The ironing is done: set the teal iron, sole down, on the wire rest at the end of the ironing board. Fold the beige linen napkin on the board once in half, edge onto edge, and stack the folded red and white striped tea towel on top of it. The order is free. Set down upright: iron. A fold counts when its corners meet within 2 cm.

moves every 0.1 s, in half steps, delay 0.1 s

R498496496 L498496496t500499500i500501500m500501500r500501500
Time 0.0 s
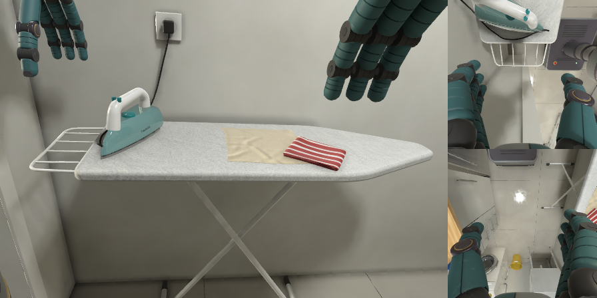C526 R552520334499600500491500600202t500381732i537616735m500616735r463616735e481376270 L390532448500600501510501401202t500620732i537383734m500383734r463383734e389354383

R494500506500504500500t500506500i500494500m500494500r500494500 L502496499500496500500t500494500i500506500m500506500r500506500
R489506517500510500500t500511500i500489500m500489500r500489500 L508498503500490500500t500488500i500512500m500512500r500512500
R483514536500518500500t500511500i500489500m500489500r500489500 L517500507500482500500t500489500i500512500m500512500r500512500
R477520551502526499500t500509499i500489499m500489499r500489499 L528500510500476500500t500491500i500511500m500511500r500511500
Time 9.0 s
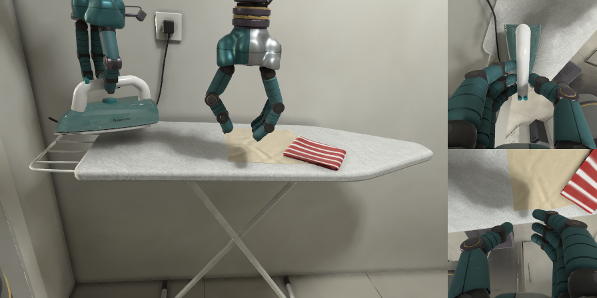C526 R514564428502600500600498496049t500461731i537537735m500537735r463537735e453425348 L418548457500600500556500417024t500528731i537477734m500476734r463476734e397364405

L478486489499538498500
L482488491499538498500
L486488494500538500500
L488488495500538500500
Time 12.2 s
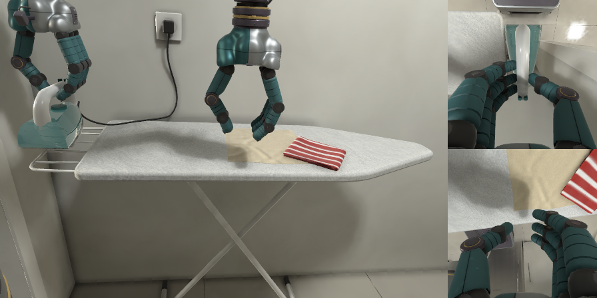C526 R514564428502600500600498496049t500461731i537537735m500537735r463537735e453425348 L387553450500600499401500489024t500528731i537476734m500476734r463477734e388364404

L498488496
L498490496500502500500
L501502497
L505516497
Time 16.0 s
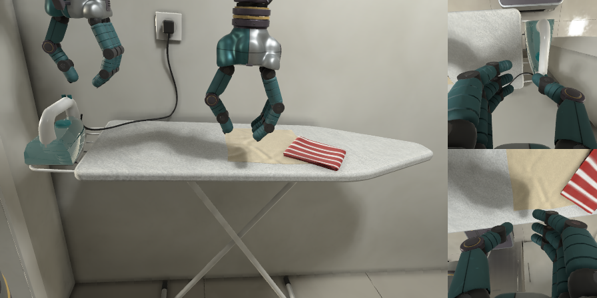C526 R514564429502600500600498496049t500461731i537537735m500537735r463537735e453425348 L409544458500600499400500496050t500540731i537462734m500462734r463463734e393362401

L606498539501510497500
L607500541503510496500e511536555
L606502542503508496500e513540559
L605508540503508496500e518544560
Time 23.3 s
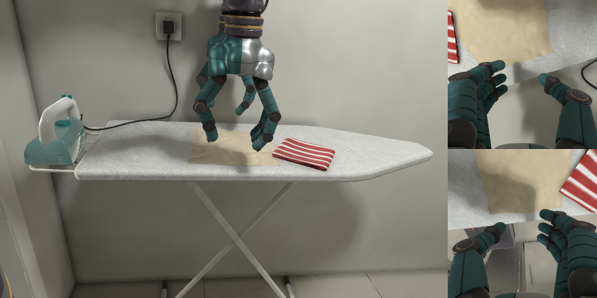C526 R510568423501600501600499497085t500442732i537555735m500555735r463555735e452420346 L506568496501600499404501527084t500557732i537445735m500445734r463445735e430414446

hold
R499498498
R500500500 L498498496
R499508507 L502508487
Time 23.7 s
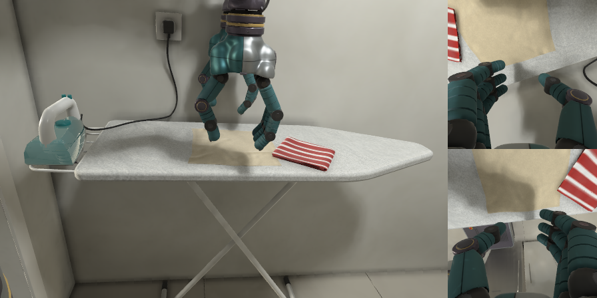C526 R510567423502600500600498497085t500442732i537555735m500555735r463555735e452420346 L507568496502600500404502527085t500557732i537445735m500445734r463445735e430414446

R499518516500502500500 L506518477
R499532528 L509528466502502499500
R500540534500502500500 L509532466502504499500
R499542532500502500500 L507532467
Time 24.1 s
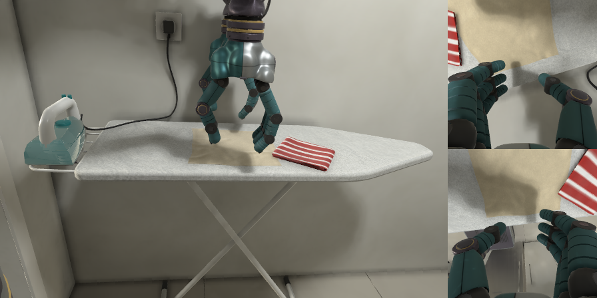C526 R511571426501600500600499496085t500442732i537555735m500555735r463555735e453426349 L508572493502600500404502527085t500557732i537445735m500445734r463445735e432415446

R501538524501504497500 L505530475499502498500
R500532513 L504526482499502498500
R498526505504500498500 L500524487
R498524501 L500522491e507532512
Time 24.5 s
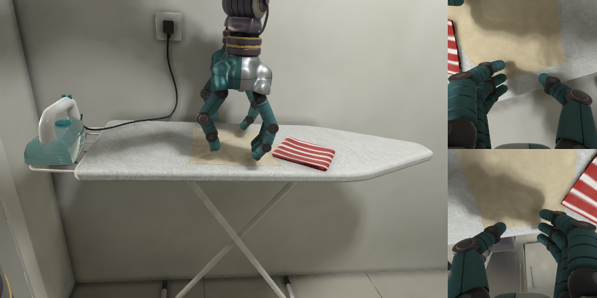C526 R511580432502600498600498495085t500442732i537555735m500555735r463555735e454439352 L510579488502600500404502529085t500557732i537445735m500445734r463445735e434418446

R498524496 L500522496e505532513
R496522497 L499522498e507532512
R499518498 L499520498
R498510496
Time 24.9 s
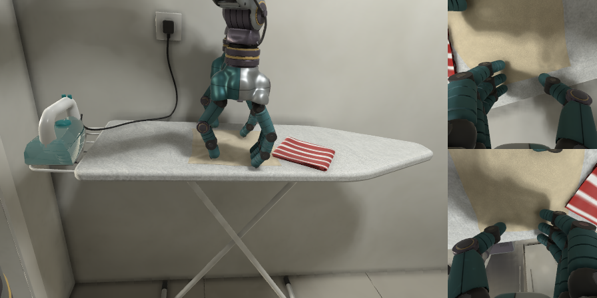C526 R511586432502600499600498495085t500442732i537555735m500555735r463555735e454442353 L510585487502600499404502529085t500557732i537445735m500445734r463445735e436422448

L498504496
hold
hold
R498504496t500502500i500498500m500498500r500498500 Lt500498500i500501500m500501500r500501500
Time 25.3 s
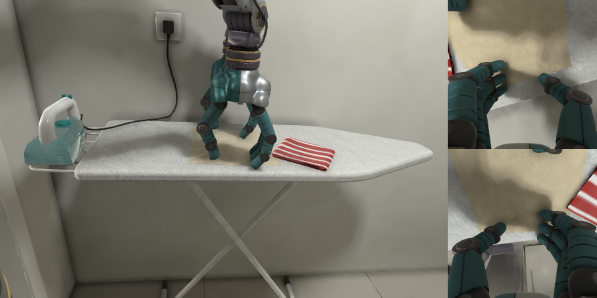C526 R511587433501600500600499495085t500442731i537555735m500555735r463555735e455443353 L510585487502600500404502529085t500557732i537445735m500445734r463445735e436422448

Rt500509499i500495499m500495499r500495499 L497502499t500491499i500505499m500505499r500505499
Rt500515498i500492499m500492499r500492499 Lt500485498i500508499m500508499r500508499
Rt500517498i500491499m500491499r500492499 Lt500483497i500509499m500509499r500509499
Rt500512499 Lr500507500
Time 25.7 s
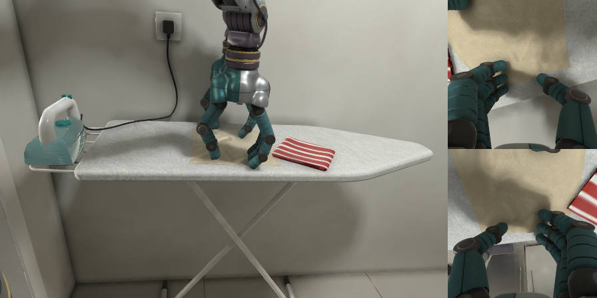C526 R511587433501600500600499495072t500449730i537549734m500549734r463549734e455443353 L510586487502600500404501529071t500550731i537451734m500450734r463450734e436423448

Rt500515497i500490499m500490499r500491499 Lt500484497i500510499m500510499r500511499
Rt500518496i500488498m500488498r500488498 Lt500484497i500512499m500511499r500513499
Rt500518496i500489498m500488498r500488498 Lt500485497i500512499m500511499r500513499
Rt500514497i500490499m500489499r500489499 Lt500487498i500510499m500510499r500512499
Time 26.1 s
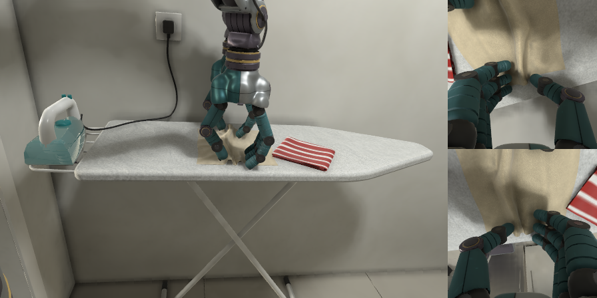C526 R511587433501600500600499495043t500467727i537538732m500538732r463538732e455443353 L511586487503600500404503529042t500532727i537462733m500462733r463461733e436423448

Rt500510498i500491499m500490499r500491499 Lt500489498i500510499m500510499r500511499
Rt500508499i500491500m500491500r500492500 Lt500491499i500509499m500509499r500510499
R498496496t500507499i500492499m500492499r500493499 L496496497t500492499i500508499m500508499r500509499
Rt500507500i500493500m500493500r500494500 Lt500493499i500507499m500507499r500508499
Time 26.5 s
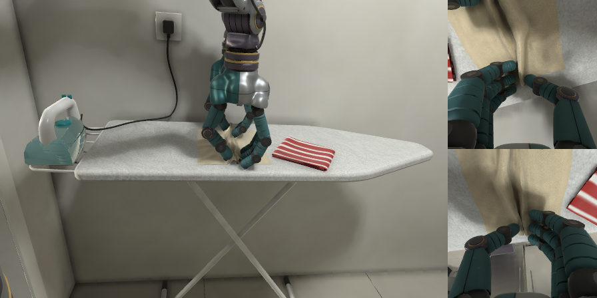C526 R511587432502600500600498495019t500480725i537527732m500527732r463527732e454443353 L510586487503600500404503529018t500519725i537474732m500473732r463473732e436423448

Rt500507499i500494499m500494499r500494499 Lt500493499i500506499m500507499r500507499
Rt500506500i500494500m500494500r500494500 Lt500494500i500506500m500506500r500506500
Rt500506499i500494500m500494500r500494500 Lt500495499i500505500m500505500r500505500
Rt500505499i500495500m500495500r500494500 Lt500495499i500505500m500505500r500505500
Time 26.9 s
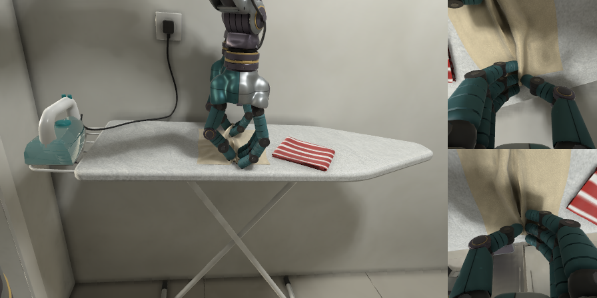C526 R511587432502600499600498495004t500487725i537519731m500519731r463519731e454443353 L510586487502600500404502529002t500511724i537481731m500481731r463481731e436423448

Rt500505499i500495499m500494499r500494499 Lt500495499i500505499m500506499r500505499
Rt500505499i500495499m500495499r500495499 Lt500495499i500505499r500505499
Rt500505499i500496500m500494499r500496500 Lt500494499i500504500m500507499
Rt500506499i500496500m500493499r500497500 Li500503500r500503500
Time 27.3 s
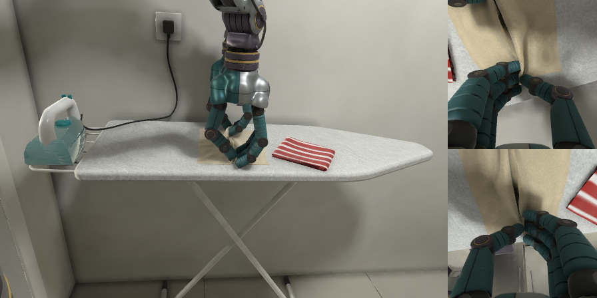C526 R511587432502600499600498495000t500490725i537513730m500517732r463513730e454443353 L510586487502600500404502529000t500509725i537487730m500482732r463487730e436423448

Rt500507498i500497500r500497500 Lt500493498i500503500m500508498r500503500
Rt500508498i500497500m500491498r500497500 Lt500492497i500503500m500509498r500503500
Rt500508497i500497500r500497500 Li500503500m500510498r500503500
Rt500509497i500497500m500490498r500497500 Lt500492497i500503500m500511497
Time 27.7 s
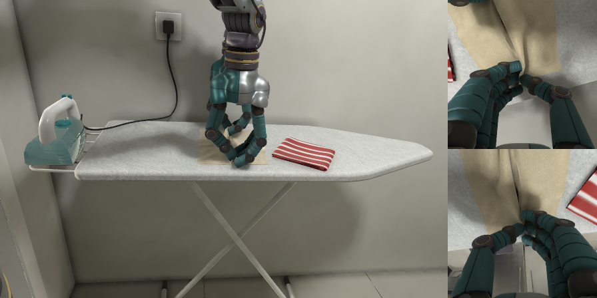C526 R511587432502600500600498495000t500491726i537509731m500517733r463509731e454442353 L510586487502600500404502529000t500509726i537490731m500482733r463490730e436423448

Rm500489497 Lt500491497r500502500
Rt500510496i500497499r500498499 Lt500490496i500503499m500511497r500502500
Rm500488496r500498499 Lm500512497r500502500
Rt500511495m500487496 Lt500490495i500503499m500513496
Lt500489496r500502500
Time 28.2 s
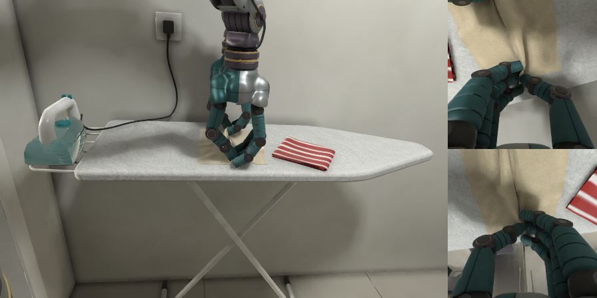C526 R511587432502600500600498495000t500491727i537506730m500517734r463506730e454442353 L510586487503600500404503529000t500509727i537492731m500482734r463493730e436422448

Rr500499500
Ri500499500 Lt500489495
Lt500488495i500503500m500514496r500501500
hold
Ri500499500
Rr500499500 Lt500487494i500503499m500515495r500501500
hold
Li500503499r500501500
Ri500499500
Lm500516495
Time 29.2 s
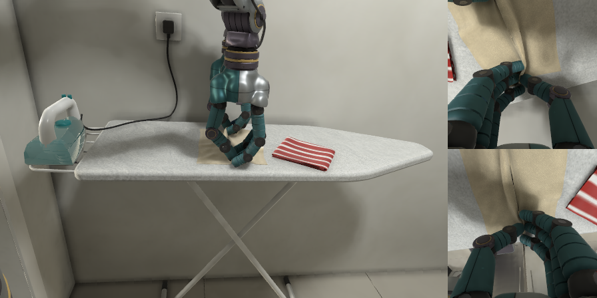C526 R511587433502600500600498495000t500491727i537505730m500517734r463504730e454443353 L510585487503600500404503529000t500508728i537495731m500482735r463497730e436422448

Lr500501500
Rt500512495
hold
Rm500486496 Li500503499
Ri500499500
Rr500499500
Ri500498499
Rt500513494m500485495
hold
Ri500499500
Rr500499500
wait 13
R500490496t500511495m500486495r500501501 L499490498t500488495i500501499m500515495r500499500
R500478496t500508497i500501501m500488497r500502502 L499478498t500491497i500499500m500513496r500498501
R498468496t500506498i500502501r500503502 L499468498t500494498m500513496r500497501
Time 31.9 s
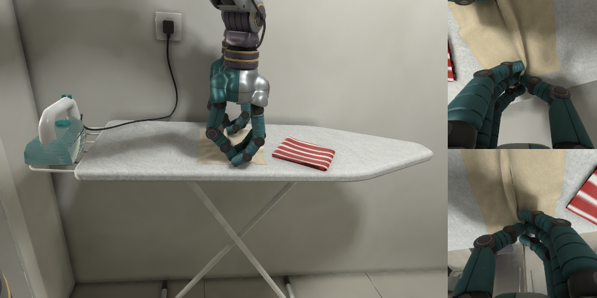C526 R511586432502600499600498495000t500492728i537504730m500517735r463503730e454442353 L510585487503600500404503529000t500508728i537496731m500482735r463497730e435422448

R496466497t500505498i500503501m500489496r500503501 L498466496t500495498i500499501m500512496
R496476497t500504498i500502501m500489496r500502501 L498476496t500496498i500499501m500512496r500497501
Rt500504499 L498490496i500499501m500511496r500498501
Rt500503499i500501501m500490497r500501501 Lt500497499
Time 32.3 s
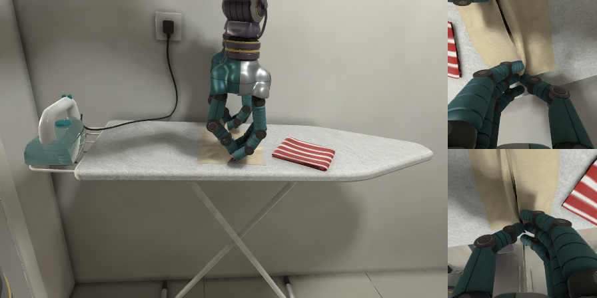C526 R511581432502600500600498495000t500491729i537506732m500517736r463506732e454438352 L510580487503600500404503529000t500508729i537494732m500482736r463494731e434418447

Lt500497499i500499501m500510497r500499501
Rt500503499
Lt500497499
R498494496
hold
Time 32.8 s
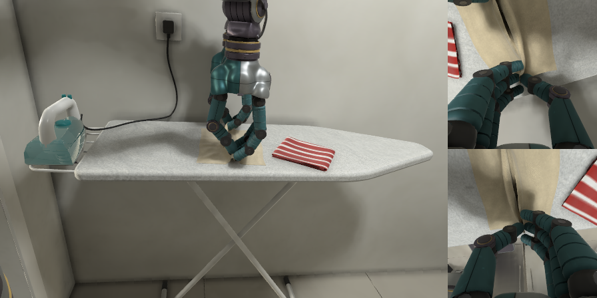C526 R511581432502600499600498495000t500490729i537507733m500516736r463507733e454438352 L510580487502600500404502529000t500509729i537492733m500482736r463492733e434419447

hold
hold
hold
Rt500503499
hold
Lt500497499
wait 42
R498492496
R496488497t500501500i500502501m500493497r500502501
R490488498t500492502i500509502m500500498r500509502
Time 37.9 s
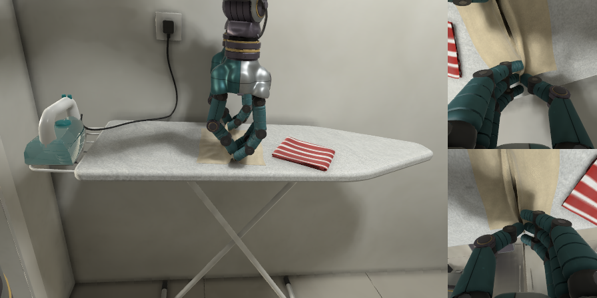C526 R511581432502600499600498495000t500490729i537507733m500516736r463507733e454438352 L510580487502600500404502529000t500509729i537492733m500482736r463492733e434419447

R485488497t500482503i500518502m500509499r500518502
Rt500475502i500519501m500517499r500519501
Rt500476501i500519500m500520500r500519500
Rt500479500i500521500m500520500r500520500
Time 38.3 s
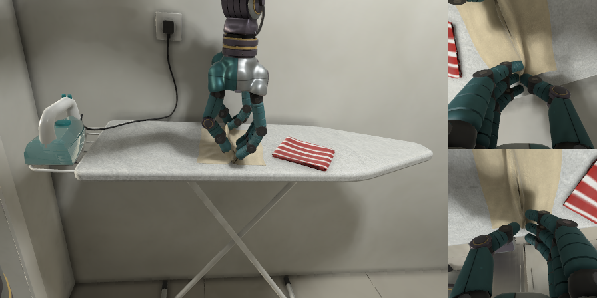C526 R509580432502600500600498495020t500475732i537522734m500523735r463522735e452436352 L510580487502600500404502529000t500509729i537492733m500482736r463492733e435419447

Rt500484500i500518500m500515500r500518500
hold
R496496497t500495500i500505500
hold
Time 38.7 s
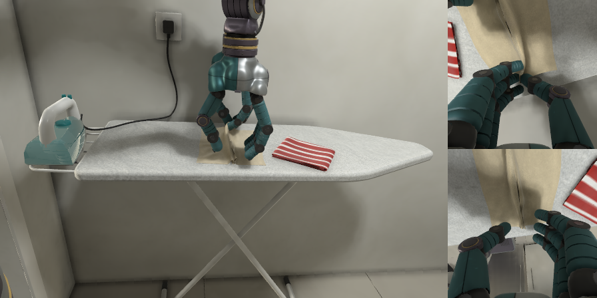C526 R510580432502600499600498495062t500454732i537544734m500544735r463544735e453436352 L510580487502600500404502529000t500509729i537492733m500482736r463492733e435419447

hold
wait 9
Rt500503500i500498500m500497500r500497500
Rt500509500i500492500m500491500r500492500
Rt500513500i500488500m500488500r500488500
